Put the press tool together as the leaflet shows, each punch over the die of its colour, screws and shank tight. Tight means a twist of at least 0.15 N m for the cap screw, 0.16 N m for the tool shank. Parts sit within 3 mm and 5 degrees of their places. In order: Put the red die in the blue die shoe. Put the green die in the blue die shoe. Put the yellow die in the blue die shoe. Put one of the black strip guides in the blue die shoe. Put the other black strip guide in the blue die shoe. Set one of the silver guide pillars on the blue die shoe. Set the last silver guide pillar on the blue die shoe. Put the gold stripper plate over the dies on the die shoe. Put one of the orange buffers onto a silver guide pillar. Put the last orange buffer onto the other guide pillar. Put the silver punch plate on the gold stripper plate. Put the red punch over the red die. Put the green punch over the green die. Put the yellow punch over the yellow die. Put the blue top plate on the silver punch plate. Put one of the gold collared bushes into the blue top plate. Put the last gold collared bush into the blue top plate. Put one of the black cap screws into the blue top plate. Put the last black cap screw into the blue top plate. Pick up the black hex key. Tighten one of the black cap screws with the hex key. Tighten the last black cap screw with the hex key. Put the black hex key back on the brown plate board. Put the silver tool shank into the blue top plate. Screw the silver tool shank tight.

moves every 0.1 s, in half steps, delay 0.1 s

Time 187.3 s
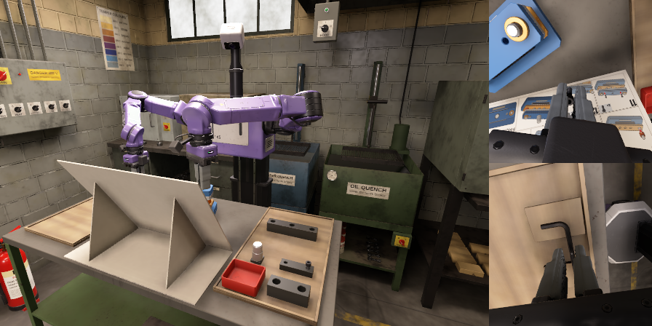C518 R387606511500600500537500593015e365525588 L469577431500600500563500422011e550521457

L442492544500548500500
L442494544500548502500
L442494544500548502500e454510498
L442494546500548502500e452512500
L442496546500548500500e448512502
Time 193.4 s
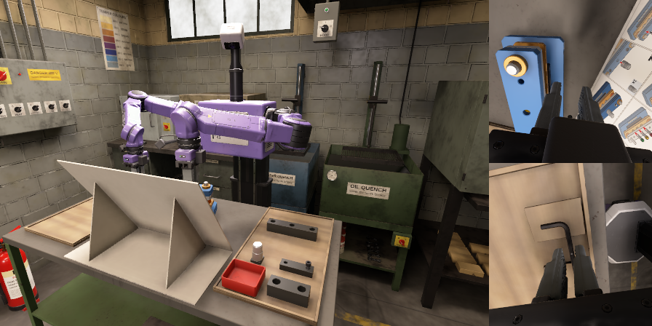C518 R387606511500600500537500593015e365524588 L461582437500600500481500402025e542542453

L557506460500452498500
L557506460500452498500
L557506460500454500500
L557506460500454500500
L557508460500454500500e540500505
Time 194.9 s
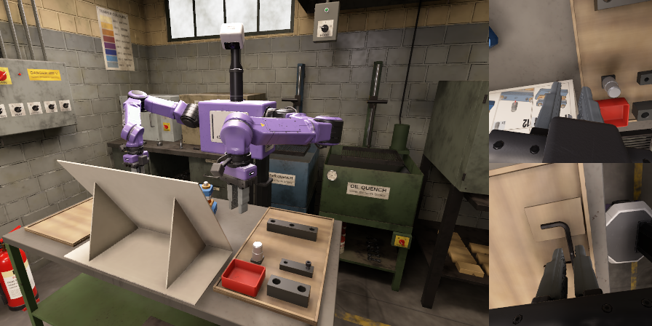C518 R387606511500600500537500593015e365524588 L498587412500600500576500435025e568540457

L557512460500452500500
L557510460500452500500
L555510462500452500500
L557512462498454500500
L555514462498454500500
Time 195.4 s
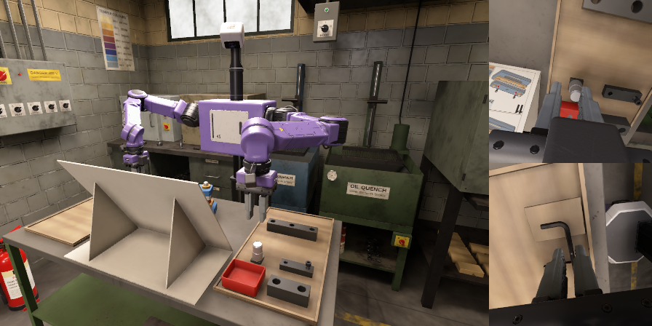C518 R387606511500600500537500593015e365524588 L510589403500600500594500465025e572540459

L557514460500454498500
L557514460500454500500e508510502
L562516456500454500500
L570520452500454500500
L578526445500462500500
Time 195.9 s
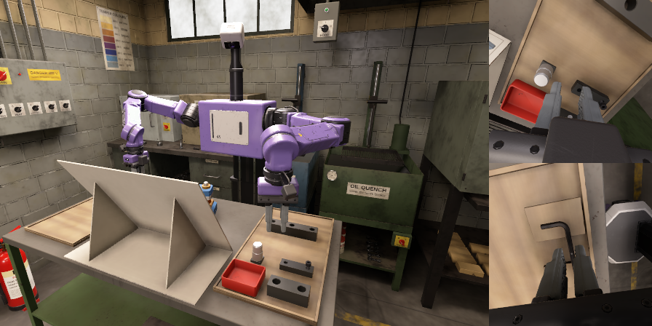C518 R387606511500600500537500593015e365524588 L522592395500600500600500499025e575541460

L582532443500472500500
L570536452498484498500
L551534466
L525524481
L510512492
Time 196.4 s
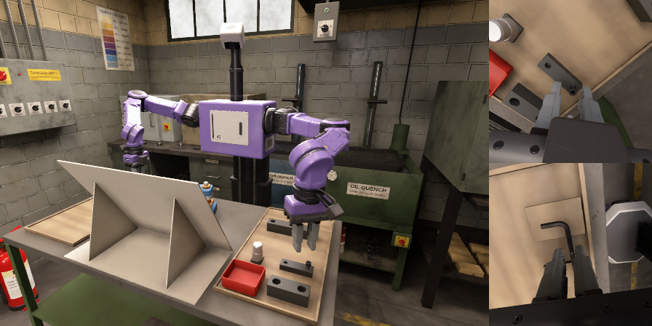C518 R387606511500600500537500593015e365524588 L537599384500600500598500519025e574543459

hold
hold
hold
L500514500
L500528500
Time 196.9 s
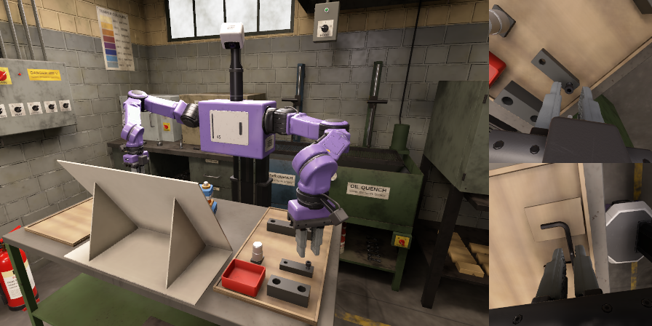C518 R387606511500600500537500593015e365524588 L539600383500600500598500519025e574543459

L500538502
L500534500
L500524500
L500510500500500502500
hold
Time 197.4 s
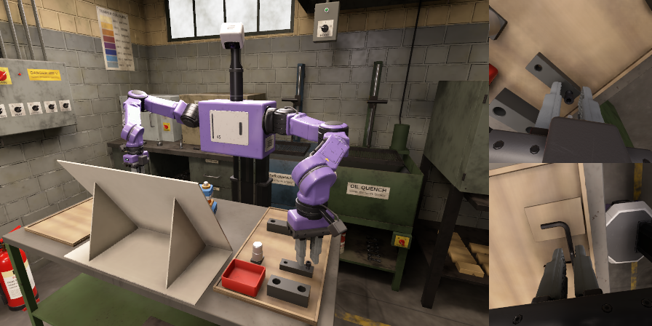C518 R387606511500600500537500593015e365524588 L538607383500600500598500519025e573545459

hold
hold
L500500500500500500475
hold
hold
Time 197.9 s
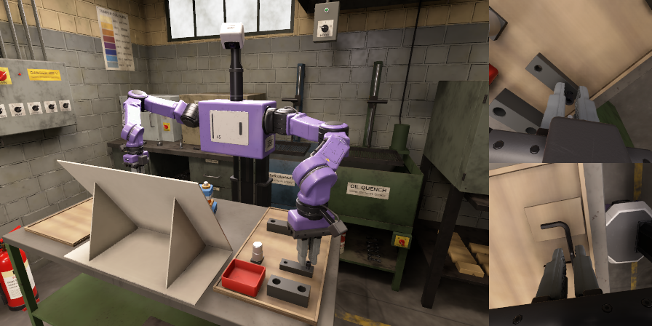C518 R387606511500600500537500593015e365524588 L538607383500600500598500519012e574545459

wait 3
L500480500
L498458502e502490500
L486434514e510484504
L467426531500498500500
L442424554500490500500
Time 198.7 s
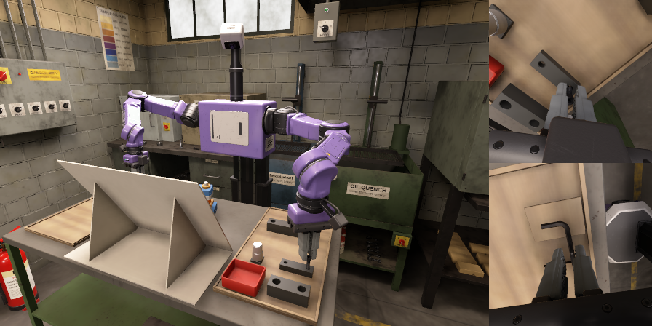C518 R387606511500600500537500593015e365524588 L538601383500600500598500519012e574544460

L425428571502478500500
L415438581502466500500
L413444581502458500500
L415452579502452500500e496476500
L415456579502450500500
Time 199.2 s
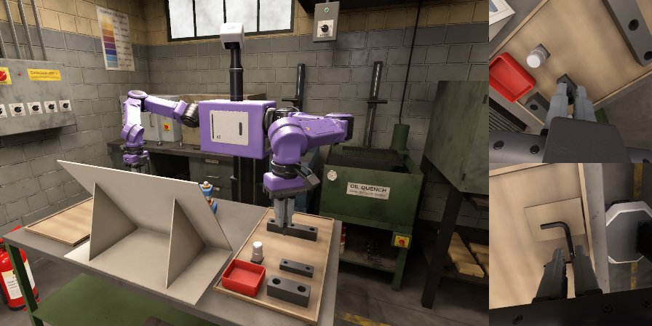C518 R387606511500600500537500593015e365524588 L523587397500600499594501535012e578537461

L415458581502450500500
L415460581502450500500
L413462581502450500500
L413464581502450500500e468466493
L411466583502450500500e462464493
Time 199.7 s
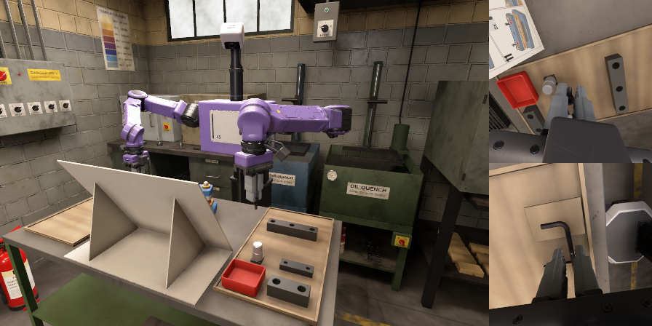C518 R387606511500600500537500593015e365524588 L505578414500600499575501566012e575531461

L413470583502450500500e458466493
L413472583502452500500e452460494
L413476583500452500500e450458496
L411480583500452500500e442456498
L411484583500450500500e438456500
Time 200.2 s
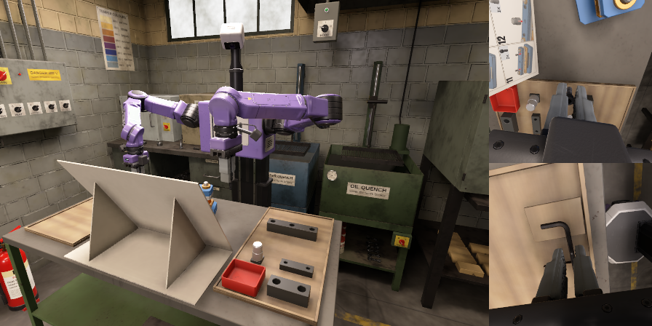C518 R387606511500600500537500593015e365524588 L487571431500600500547500588012e565523459

L409490585502450502500e432460502
L409500585500454502500e426462503
L411518583500464502500e424476501
L419536577500474500500e426490499
L442550556
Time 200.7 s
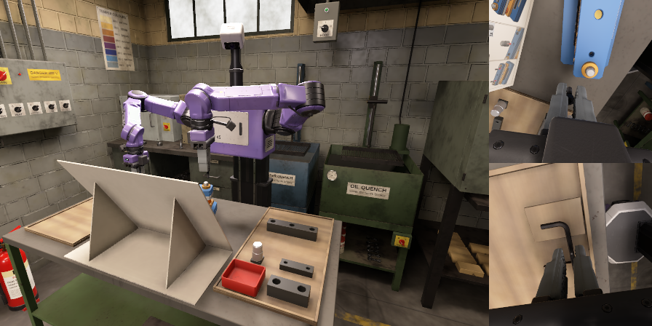C518 R387606511500600500537500593015e365524588 L467570449500600499514501599012e550514460

L465550533
L488536512
L498518502
L502506500500500502500
hold
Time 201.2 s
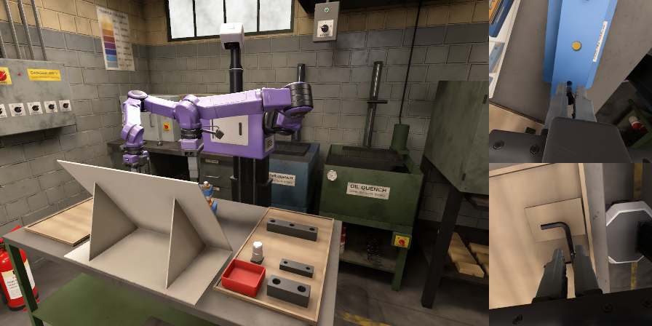C518 R387606511500600500537500593015e365524588 L459578457500600500508500600012e543516459

hold
L498506500
L498512498
L498518498
L500520498
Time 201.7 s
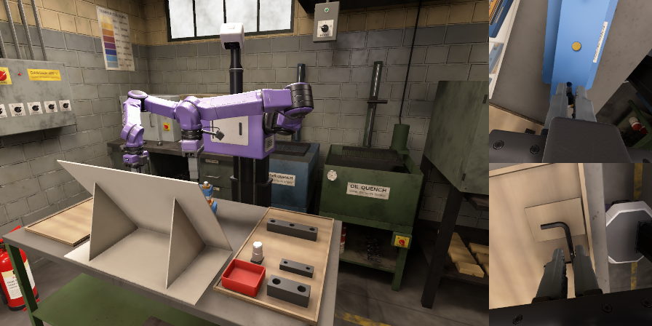C518 R387606511500600500537500593015e365524588 L459579457500600500508500600012e543516459

L500522500
L500526500
L500528500
L500526500
L500518500
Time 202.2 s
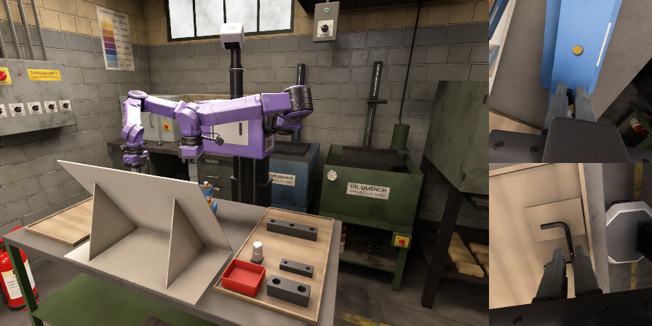C518 R387606511500600500537500593015e365524588 L459584456500600500508500600012e542518458

L500508500500502500500
L500502502500514500500e502512496
L500502502500528500500
L500502502500538500500
L500502502502542500500
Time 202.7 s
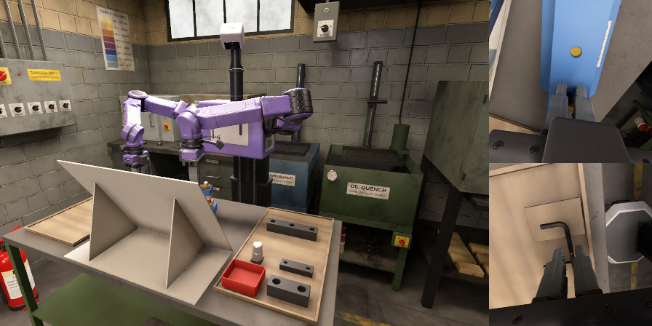C518 R387606511500600500537500593015e365524588 L459587457500600499514501599012e542520457

L500502502500542500500
L502502502500542500500e504518494
L502502504500542500500
L502502502500542500500
L502502502502544500500
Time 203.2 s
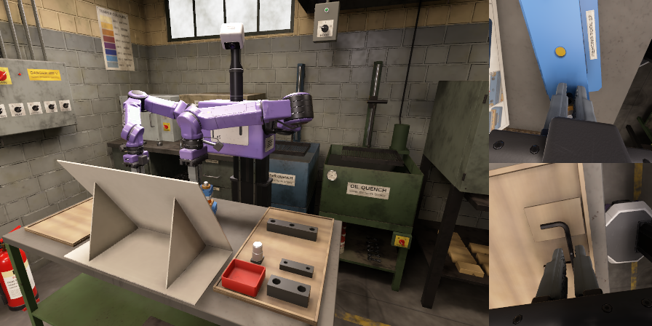C518 R387606511500600500537500593015e365524588 L459587457500600499544501590012e543523456

L502502502502540500500
L500500502500528500500
L500500500500514500500
hold
hold
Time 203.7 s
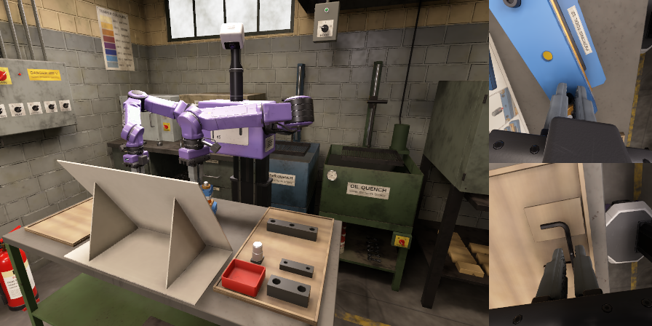C518 R387606511500600500537500593015e365524588 L460587458500600500564500577012e543525456

hold
R500516500 L500502500500500500510
R500530500 L500498500500500500508
R500538500 L502482498e502498500
R500534500 L506462492e508490502
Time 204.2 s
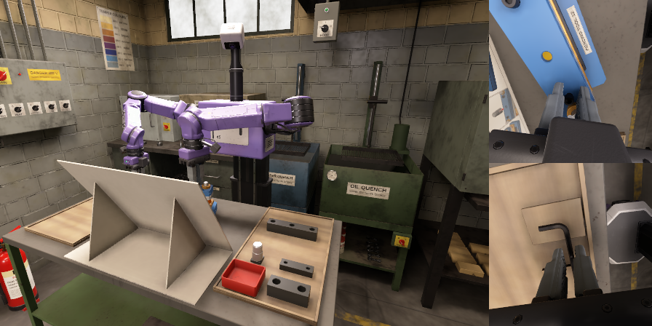C518 R387609511500600500537500593015e365525587 L459587458500600500565500576020e543525456

R502522502 L523448471500496500500e524484505
R502510502500502500485 L542450445500488500500e540482505
R502502500 L557462428500474500500e550488506
L561480422500462500500e554492506
L561494424500454500500e548498506
